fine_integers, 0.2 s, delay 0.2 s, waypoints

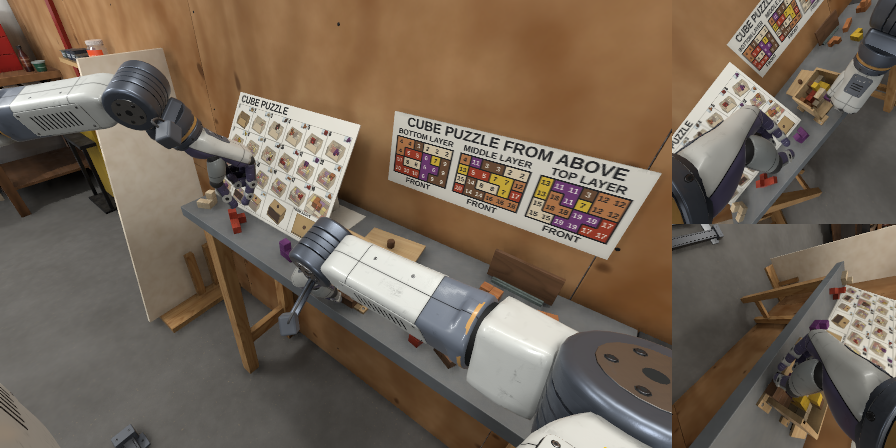R 526 67 29, 50 -20 -84, -3 97 -25, 0, tips 15 37 124, 16 57 126, 6 43 74, -10 40 66, -21 39 60. L 480 249 193, 0 0 -100, -94 34 0, 0, tips 15 -36 124, 16 -57 125, 6 -44 75, -10 -40 67, -21 -39 60. Camera 198 -224 516, 62 53 -59, 65 -76 0
52578,6661,2873,-1294,26037,-3216,0,1507,3656,12431,1589,5662,12593,602,4343,7395,-959,4017,6561,-2140,3907,5950,48024,24947,19271,-18048,25694,20,0,1513,-3627,12405,1624,-5676,12511,623,-4365,7451,-1000,-4004,6663,-2130,-3901,5985

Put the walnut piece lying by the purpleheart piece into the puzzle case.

53093,6509,2873,-1289,26039,-3205,0,1494,3678,12448,1539,5676,12579,598,4349,7370,-963,4014,6568,-2122,3910,5959,47997,24950,19268,-18016,25733,63,33,1492,-3535,12418,1539,-5676,12521,621,-4427,7448,-1008,-3994,6591,-2084,-3885,5960
